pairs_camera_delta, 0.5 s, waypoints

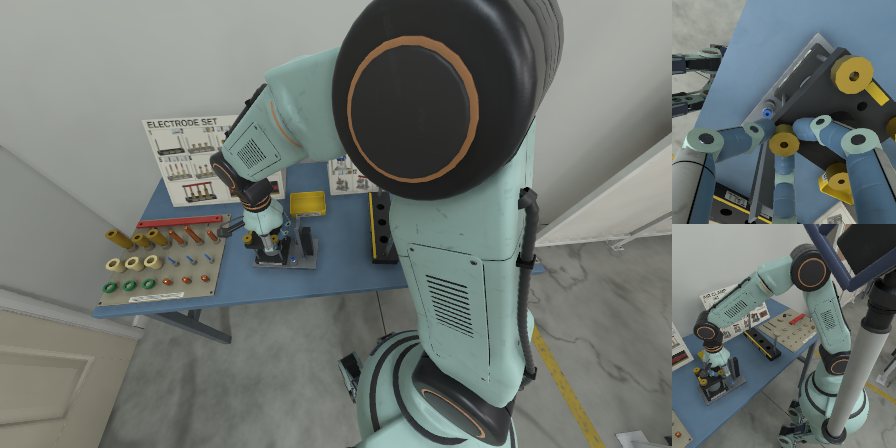R -166 42 600, 0 58 81, -13 -80 58, 19, tips 0 -17 146, 15 9 146, -15 9 147. Base. Head -24 54. Camera 1520, 0 -58 -81

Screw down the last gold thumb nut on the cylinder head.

position x=+0 y=+0 z=+0 rotation rx=+0.0 ry=+0.6 rz=+0.9 grip=+5 thumb thumb_x=+0 thumb_y=-4 thumb_z=+0 index index_x=+3 index_y=+2 index_z=+0 middle middle_x=-3 middle_y=+2 middle_z=+0 | base forward=+0 left=+0 turn_left=+0.0
